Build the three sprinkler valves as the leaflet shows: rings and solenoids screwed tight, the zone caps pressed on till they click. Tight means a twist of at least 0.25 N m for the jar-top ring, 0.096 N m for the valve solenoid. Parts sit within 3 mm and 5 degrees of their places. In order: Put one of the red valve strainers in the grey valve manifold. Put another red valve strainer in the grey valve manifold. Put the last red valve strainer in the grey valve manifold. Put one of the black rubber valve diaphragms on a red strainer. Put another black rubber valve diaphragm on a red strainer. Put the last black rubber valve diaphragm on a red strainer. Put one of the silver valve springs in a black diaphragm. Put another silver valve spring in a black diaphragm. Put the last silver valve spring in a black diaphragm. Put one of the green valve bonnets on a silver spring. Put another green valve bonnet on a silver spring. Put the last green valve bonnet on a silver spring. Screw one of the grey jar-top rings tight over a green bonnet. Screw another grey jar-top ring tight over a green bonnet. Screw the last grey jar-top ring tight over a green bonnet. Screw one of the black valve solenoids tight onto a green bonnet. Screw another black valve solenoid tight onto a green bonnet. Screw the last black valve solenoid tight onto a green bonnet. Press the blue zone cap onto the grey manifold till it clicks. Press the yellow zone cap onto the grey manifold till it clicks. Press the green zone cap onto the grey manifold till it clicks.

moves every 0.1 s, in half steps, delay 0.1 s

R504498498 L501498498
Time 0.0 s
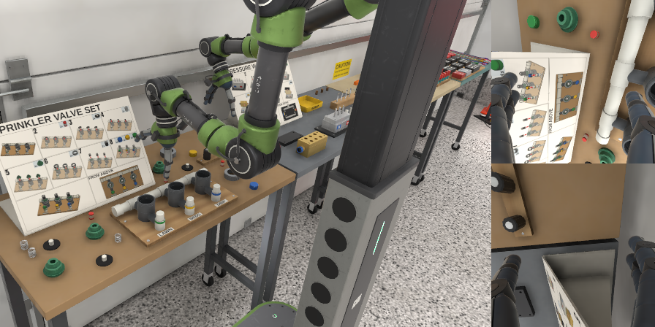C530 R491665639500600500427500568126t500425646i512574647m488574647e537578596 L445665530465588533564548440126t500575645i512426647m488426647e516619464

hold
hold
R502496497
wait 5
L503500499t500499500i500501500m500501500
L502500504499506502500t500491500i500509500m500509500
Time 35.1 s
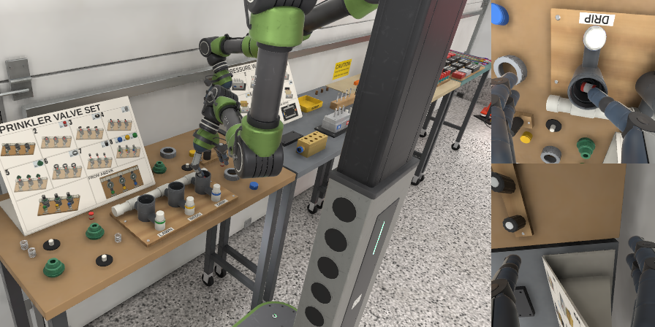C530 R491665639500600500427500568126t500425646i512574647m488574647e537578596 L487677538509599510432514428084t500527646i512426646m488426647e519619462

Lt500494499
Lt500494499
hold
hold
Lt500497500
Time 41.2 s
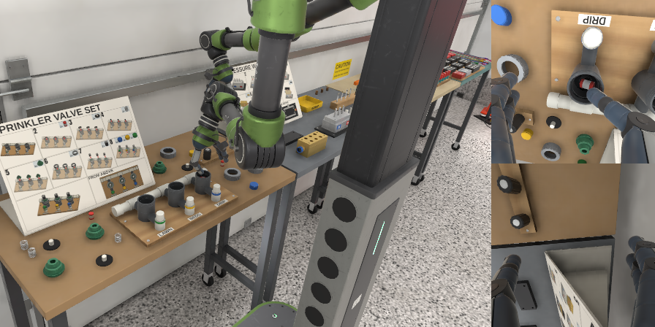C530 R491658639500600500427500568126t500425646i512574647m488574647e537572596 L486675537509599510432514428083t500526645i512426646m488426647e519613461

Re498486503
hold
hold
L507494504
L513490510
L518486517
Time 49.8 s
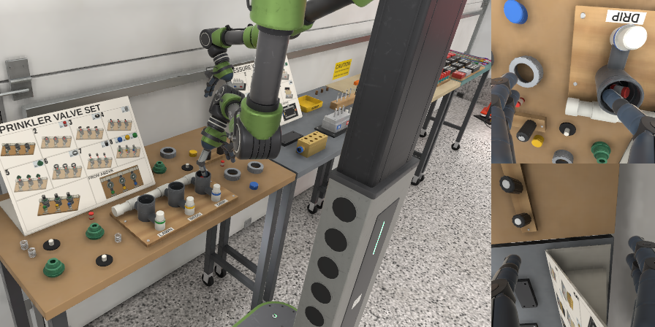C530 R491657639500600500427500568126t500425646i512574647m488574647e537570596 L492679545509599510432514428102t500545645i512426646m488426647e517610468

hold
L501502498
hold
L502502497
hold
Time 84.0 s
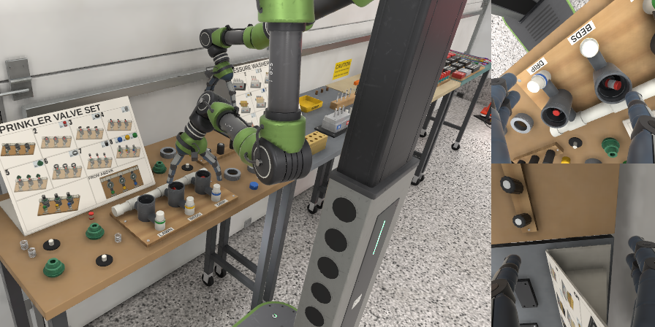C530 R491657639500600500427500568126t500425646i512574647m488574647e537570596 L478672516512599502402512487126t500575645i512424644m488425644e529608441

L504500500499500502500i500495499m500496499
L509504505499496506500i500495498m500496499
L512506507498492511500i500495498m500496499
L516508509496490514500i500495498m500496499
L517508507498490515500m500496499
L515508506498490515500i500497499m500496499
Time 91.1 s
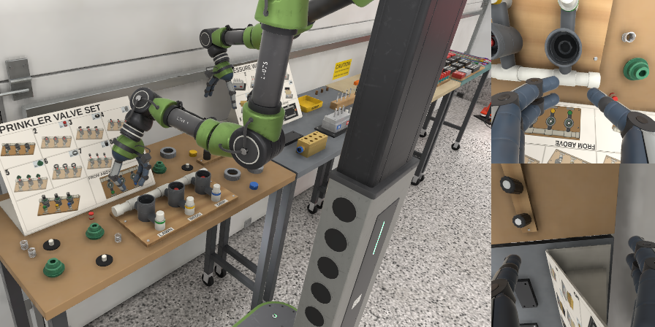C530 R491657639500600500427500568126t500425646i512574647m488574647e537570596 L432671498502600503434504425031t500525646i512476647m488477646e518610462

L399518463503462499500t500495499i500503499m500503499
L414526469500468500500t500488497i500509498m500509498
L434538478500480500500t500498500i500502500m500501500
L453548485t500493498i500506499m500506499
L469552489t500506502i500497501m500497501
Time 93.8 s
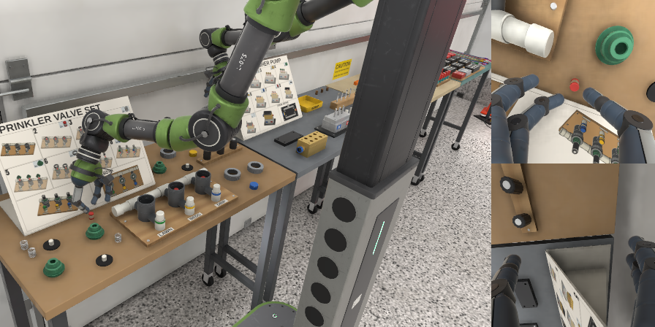C530 R491657639500600500427500568126t500425646i512574647m488574647e537571595 L408687491503600504453505412037t500521645i512451647m488482647e493606472

L504520498
L504518498
L503514499
L503510499
hold
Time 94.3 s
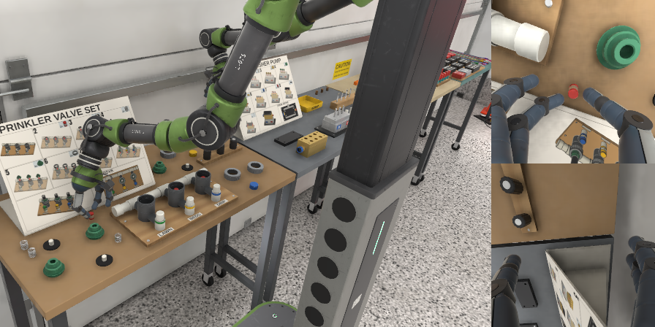C530 R491657639500600500427500568126t500425646i512574647m488574647e537571595 L409691490503600504453505412037t500521645i512451647m488482647e492606473

hold
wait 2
L501500498
L501502498
hold
hold
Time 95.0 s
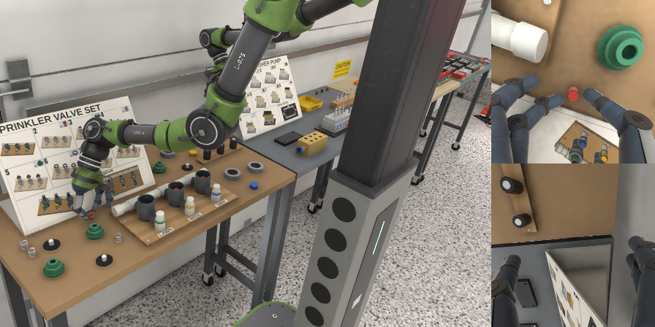C530 R491657639500600500427500568126t500425646i512574647m488574647e537571595 L409692490503600504453505412037t500521645i512451647m488482647e491606473

hold
Lt500492500m500507500
hold
hold
hold
Lt500498500
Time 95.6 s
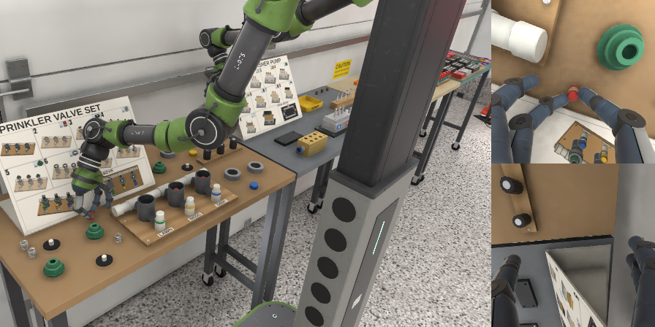C530 R491657639500600500427500568126t500425646i512574647m488574647e537571595 L408692490503600504453505412028t500514646i512451647m488488647e491606473

Lt500497500m500503499
Lt500496500m500504499
Lt500495499m500505499
Lm500506498
Lt500496498
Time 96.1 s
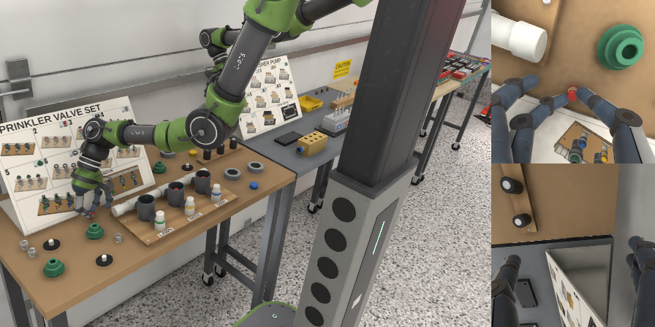C530 R491657639500600500427500568126t500425646i512574647m488574647e537571595 L408692490503600504453505412026t500512646i512451647m488488647e491606473

hold
hold
L503496499
L501494498
L501490498
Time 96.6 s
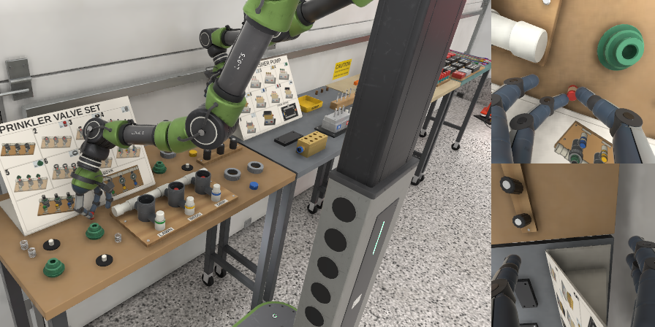C530 R491657639500600500427500568126t500425646i512574647m488574647e537571595 L408692490503600504453505412025t500512646i512451647m488488647e491606473

L501488498
L503486499
L503488499
hold
hold
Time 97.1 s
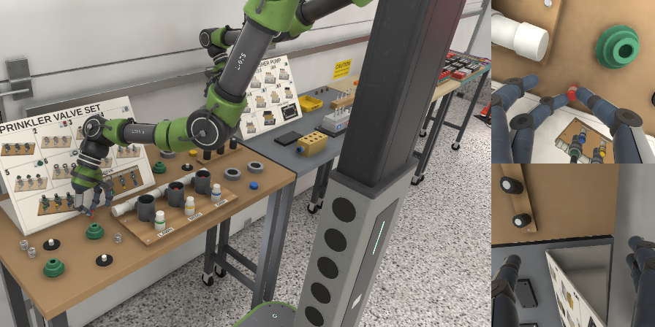C530 R491657639500600500427500568126t500425646i512574647m488574647e537571595 L408690490503600504453505412025t500511645i512451647m488488647e492606473

hold
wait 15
L503486499
L503472499
L504456500
L505444499
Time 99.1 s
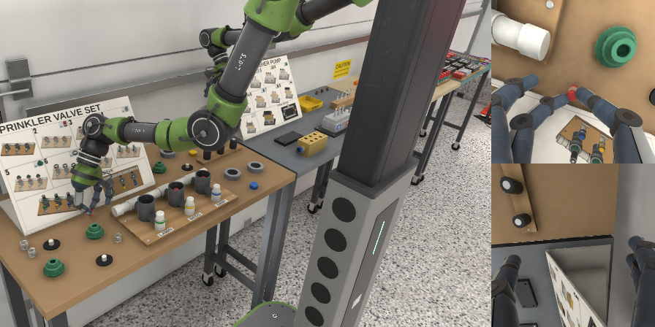C530 R491657639500600500427500568126t500425646i512574647m488574647e537571595 L408688490503600504453505412025t500511645i512451647m488488647e493606472

L508436498
L509432496
L517436498
L529444498503500499500
L547460502503502499500
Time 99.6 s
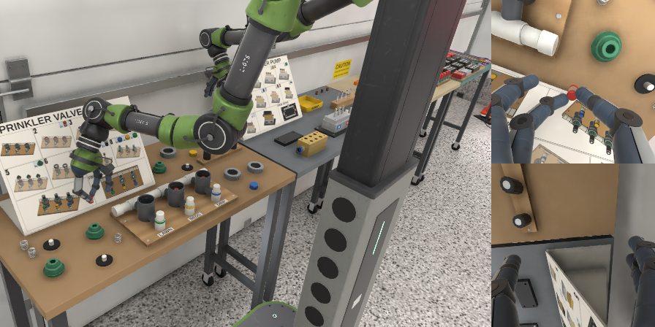C530 R491657639500600500427500568126t500425646i512574647m488574647e537571595 L410676490502600505453505412025t500511645i512451647m488488647e497607471

L560474504504504500500
L569486505505504499500
L572490507505504499500
L573490505505506499500
L571492504505506499500
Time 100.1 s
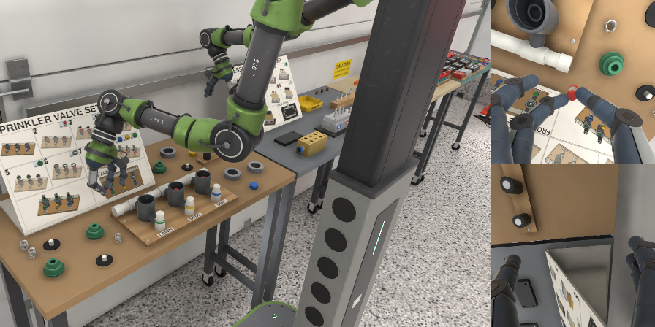C530 R491657639500600500427500568126t500425646i512574647m488574647e537571596 L421671491503600507451508413025t500511645i512451647m488488647e507610467

L571492504505506499500
L571492504505504499500
L573490505507504500500
L570492506507504500500
L567500504504504500500t500503501m500498501
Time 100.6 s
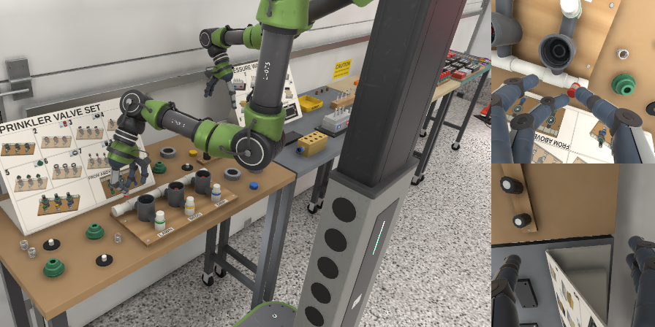C530 R491657639500600500427500568126t500425646i512574647m488574647e537570596 L435669492504599511448511415022t500510645i512451647m488491646e520610461

L558510503503504499500
L546520501
L532528500
L517528498m500499500
L508524498
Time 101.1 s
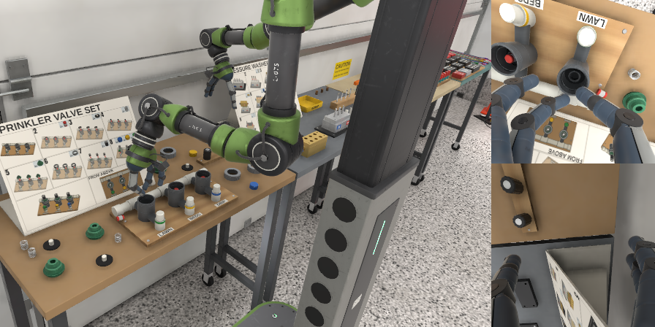C530 R491657639500600500427500568126t500425646i512574647m488574647e537570596 L446671493504599513446513417025t500512646i512451647m488489647e528610456

hold
L503506499
hold
hold
L501500498
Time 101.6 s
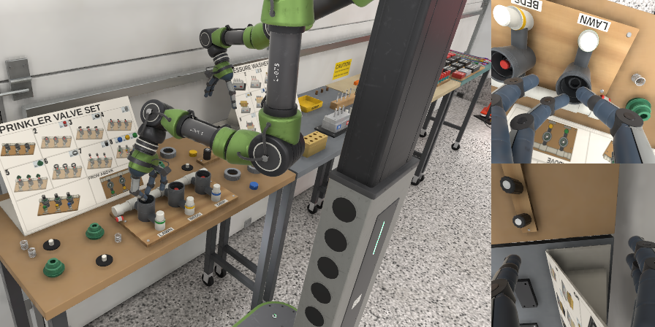C530 R491657639500600500427500568126t500425646i512574647m488574647e537570596 L447675493504599513446513417025t500512646i512451647m488489647e529610456

hold
L497494498
L489486496
L481480494498506499500
L470482492494518494500
L464488491489530491500
L460494489485536489500
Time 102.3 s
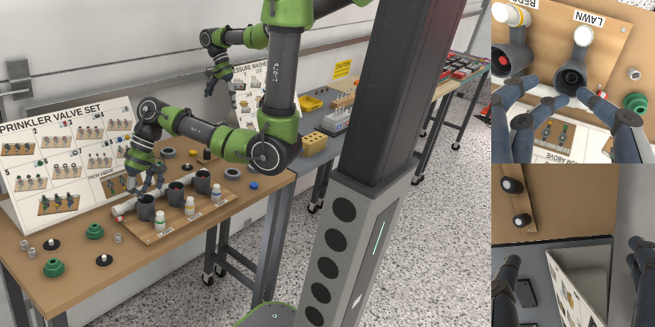C530 R491657639500600500427500568126t500425646i512574647m488574647e537570596 L444672492506599512444513418025t500512646i512451647m488489647e527610457

L461500487484540488500
L463502488485540487500
L463504488485542487500
L463502488484542488500
L463502488484540488500
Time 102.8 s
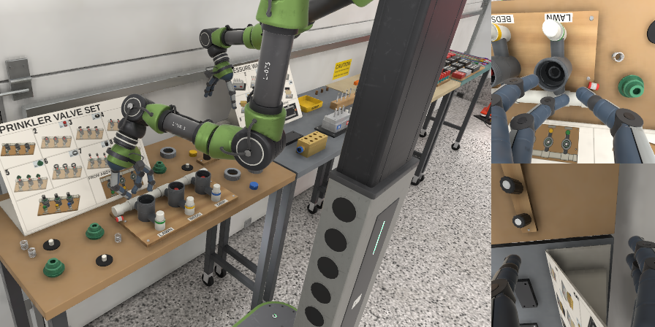C530 R491657639500600500427500568126t500425646i512574647m488574647e537570596 L437672490516599499425511435025t500512646i512451647m488489647e518610462

L461502487484540488500
L464502486484540488500
L461504487484542488500
L468514488485536489500
L476534493491526492500
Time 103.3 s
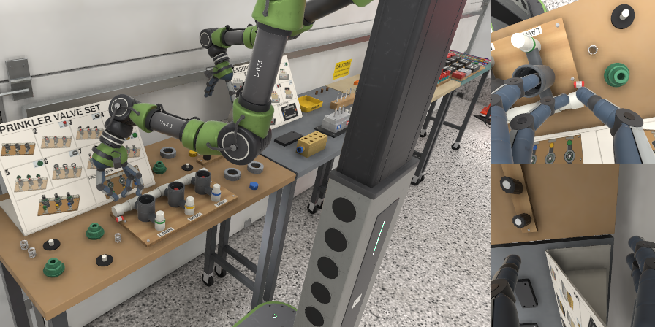C530 R491657639500600500427500568126t500425646i512574647m488574647e537571596 L428673487522595480409513461025t500512646i512451647m488489647e508610467

L484546495
L492552498498506499500
L497546498
L498538499
L498526499
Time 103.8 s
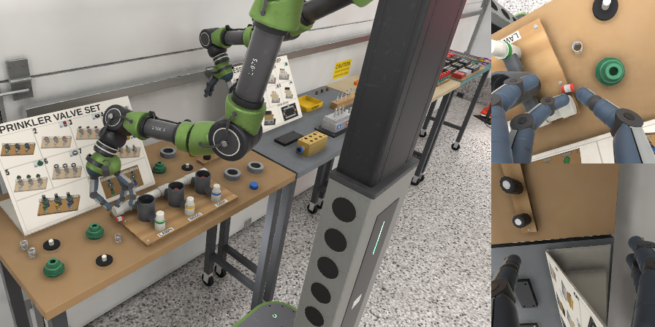C530 R491657639500600500427500568126t500425646i512574647m488574647e537571596 L425683486523594475406515468026t500512646i512451647m488489647e505609469

L500514500
hold
hold
hold
Lt500503500i500510500m500493500
Li500514500m500493499
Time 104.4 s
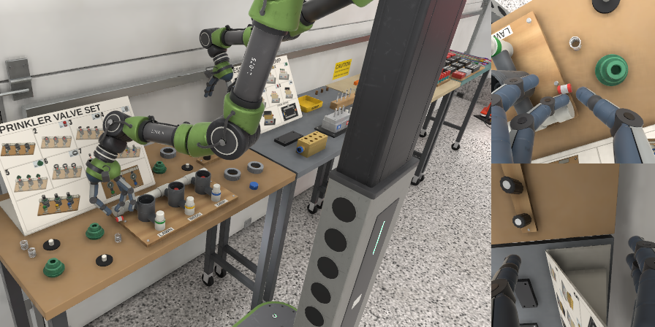C530 R491657639500600500427500568126t500425646i512574647m488574647e537571596 L424685486523594475406514468026t500512646i512451647m488489647e504609469

Lt500503500i500514500m500493499
Li500512500m500491500
Li500511500m500490501
Li500511500m500489501
Li500510500
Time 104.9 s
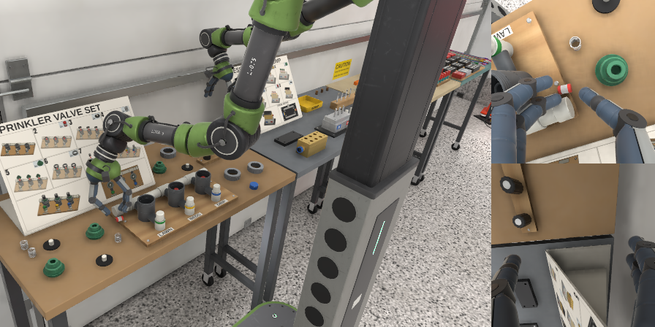C530 R491657639500600500427500568126t500425646i512574647m488574647e537571596 L424685486523594475406514468026t500516646i512469647m488477646e504609469

Lm500495500
hold
hold
L505506499500506500500
L511514497500510500500
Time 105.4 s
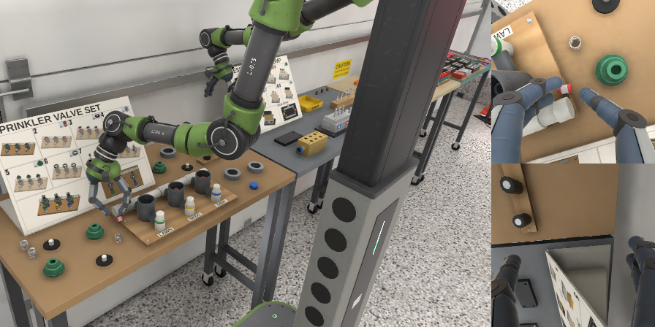C530 R491657639500600500427500568126t500425646i512574647m488574647e537571596 L424685486523594475406514469025t500516646i512479647m488469647e504609469

L514522496500512500500
L513526498500510500500
L510524499500508500500
L505520499
hold
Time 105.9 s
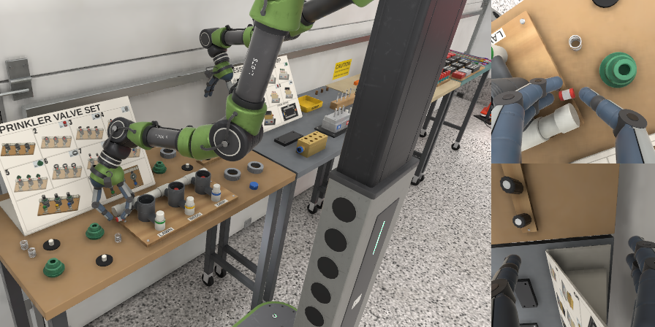C530 R491657639500600500427500568126t500425646i512574647m488574647e537571596 L426690486521594473404515475025t500516646i512479647m488469647e506609468

L503506499
hold
L503500499
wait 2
Lt500490499m500510500
hold
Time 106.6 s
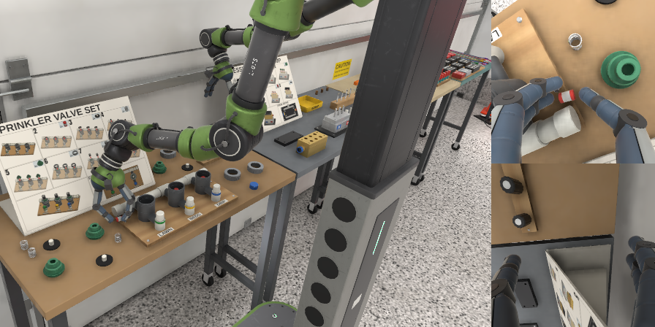C530 R491657639500600500427500568126t500425646i512574647m488574647e537571596 L427691486521594473404514476025t500516646i512479647m488469647e506609468

hold
Lt500496499
Lt500495498m500507499
Lt500494496m500510497
Lt500493495m500512496
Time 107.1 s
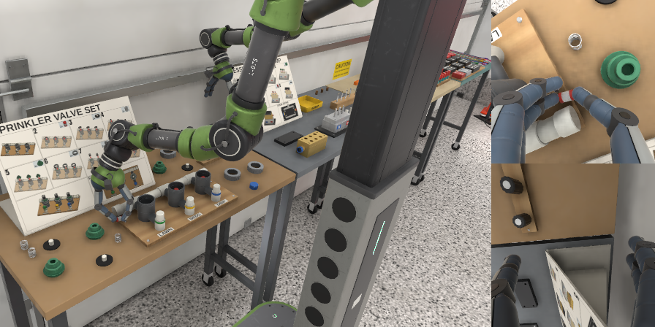C530 R491657639500600500427500568126t500425646i512574647m488574647e537571596 L427691486521594473404514476013t500507645i512479647m488476647e506609468

Lt500492495m500514496
Lm500515496
hold
hold
L501496498
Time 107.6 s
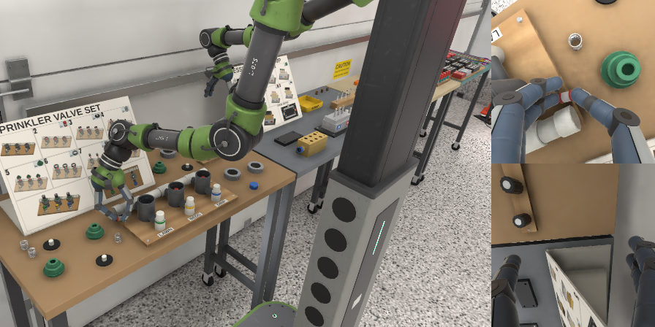C530 R491657639500600500427500568126t500425646i512574647m488574647e537571596 L427691486521594473404515476011t500506643i512479647m488476647e506609468

L501494498
L501488498
L499486497
L499486497t500504503m500497500
L498486496t500509506m500491502
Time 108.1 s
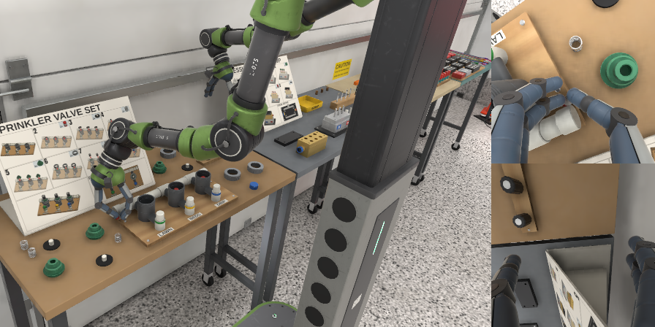C530 R491657639500600500427500568126t500425646i512574647m488574647e537571596 L427689486521594473404515476002t500501641i512479647m488484646e506609468

Lm500489502
Lt500502501m500496501
Lt500498499m500501500
Lt500497498m500503499
hold
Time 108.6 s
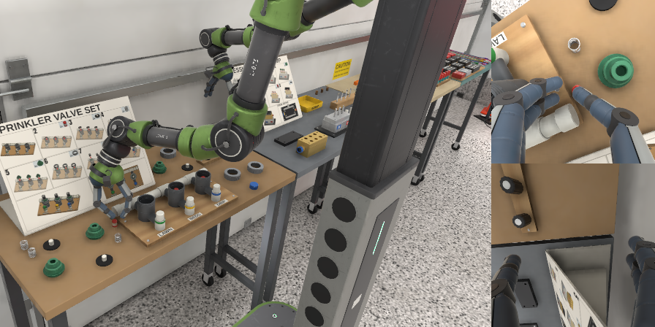C530 R491657639500600500427500568126t500425646i512574647m488574647e537571596 L426688485521594473404514476013t500508645i512479647m488477647e506609468

hold
L501486498m500501500
L500474496500498500500
L501466494502490501500
L501468491504480505500
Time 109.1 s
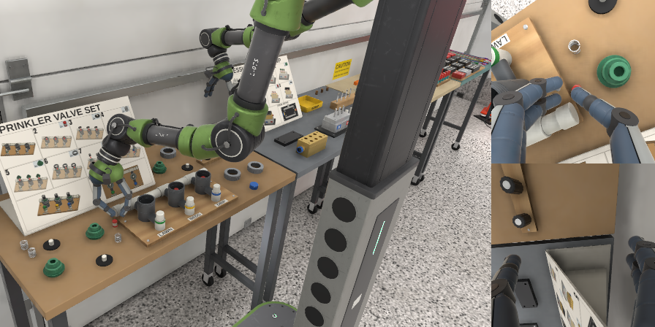C530 R491657639500600500427500568126t500425646i512574647m488574647e537571596 L426686485521594473404514475011t500506644i512479647m488479646e507610468

L501478491508470507500
L501486491511462509500
L501494491511456509500
L501496494510454510500
L500496493510454510500
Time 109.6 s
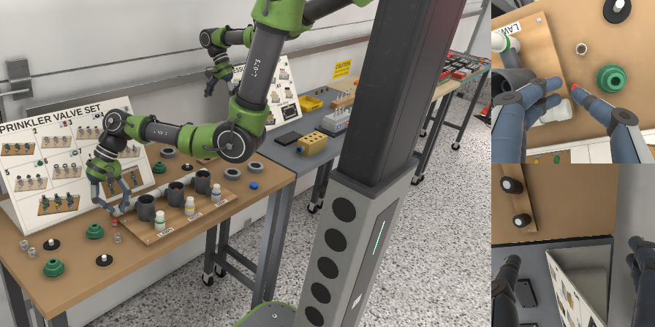C530 R491657639500600500427500568126t500425646i512574647m488574647e537571596 L426682484521596484412512454010t500506644i512479647m488479646e508610467

L501496494512454511500
L501496494512454511500
L501496494512454511500
L500496493512454511500
L501498494513454510500
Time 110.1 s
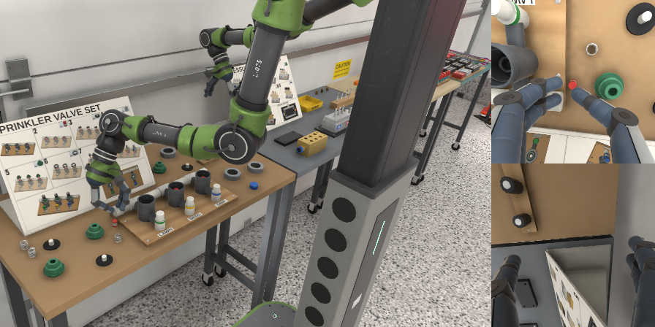C530 R491657639500600500427500568126t500425646i512574647m488574647e537571596 L425682483516599498431510429010t500506644i512479647m488479646e508610466

L501498494513454510500
L501500494511454509500
L501498494511452509500
L502498497509452508500
L502498497508452507500
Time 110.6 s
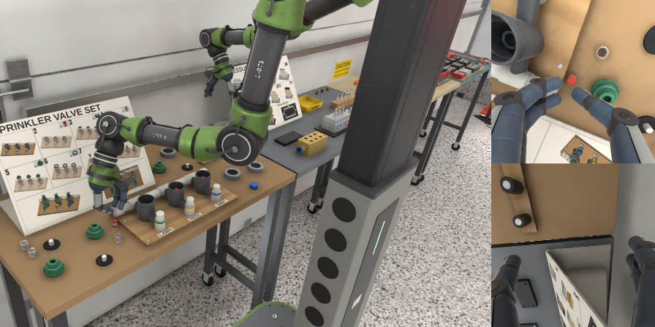C530 R491657639500600500427500568126t500425646i512574647m488574647e537571596 L425682482508599511457514411010t500506644i512479647m488479646e510610465

L504500498507452504500
L504500498506452501500
L504500498507452500500
L503500499507452500500
L503500499506452501500
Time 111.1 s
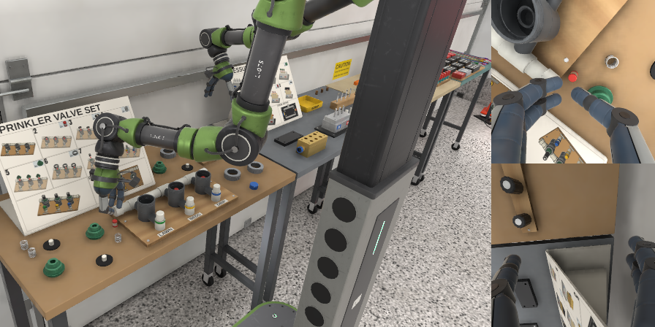C530 R491657639500600500427500568126t500425646i512574647m488574647e537570596 L425682482500598518492518402010t500506644i512479647m488479646e509610465

L504500498504452500500
L504500498504452500500
L502500497507452500500
L501502498507452500500
L501502498507450500500
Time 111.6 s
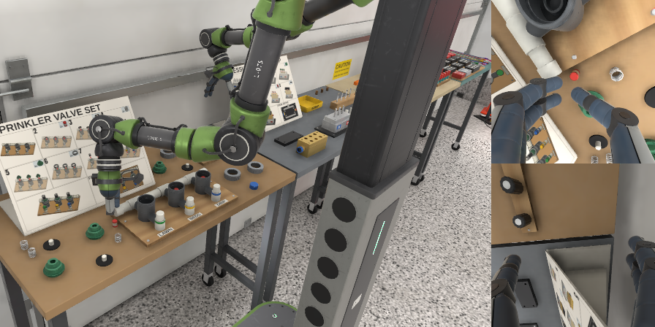C530 R491657639500600500427500568126t500425646i512574647m488574647e537571596 L425682482493597521526522406010t500506644i512479647m488479646e508610465

L503500499507450500500
L503500499504452500500
L503502499504452498500
L503506502500452496500
L503508502500452493500
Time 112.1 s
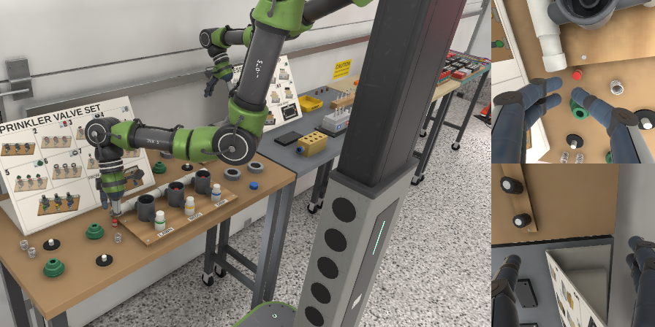C530 R491657639500600500427500568126t500425646i512574647m488574647e537571596 L425683482487597521554525419010t500506644i512479647m488479646e507610465

L503510502500452493500
L501510503500452493500
L501508503500456493500
L503508502498460492500
L503508502499464495500
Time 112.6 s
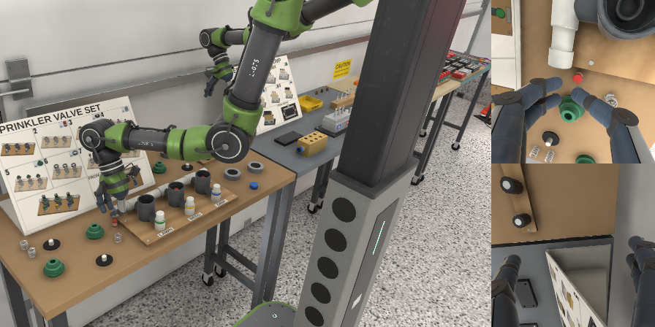C530 R491657639500600500427500568126t500425646i512574647m488574647e537571596 L425685483485598516578521441010t500506644i512479647m488479646e503609465

L502506501499470495500
L502504501500476496500
L502504501499482497500
L502502501499488497500
hold
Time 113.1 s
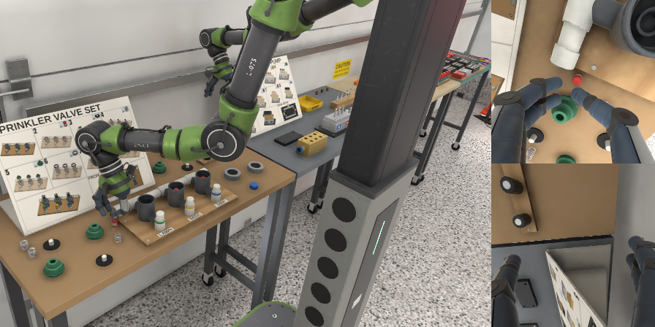C530 R491657639500600500427500568126t500425646i512574647m488574647e537571596 L425687483486598512589518458010t500506644i512479647m488479646e500609466

L503498499
hold
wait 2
Lt500510501i500503500m500490500
Lt500512501
Lt500511501m500490500
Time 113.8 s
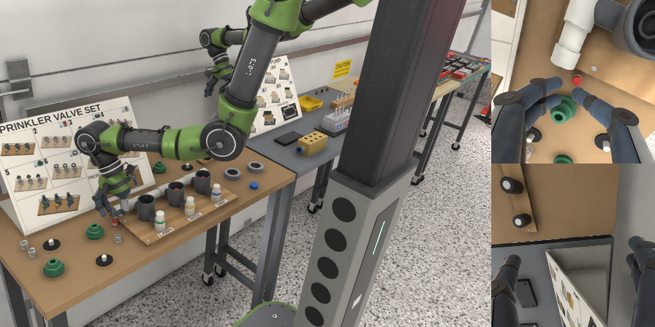C530 R491657639500600500427500568126t500425646i512574647m488574647e537571596 L425687483486598511589517459013t500508645i512479647m488477647e500608466

hold
hold
hold
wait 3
L500508500498500496500
L499518502495500493500
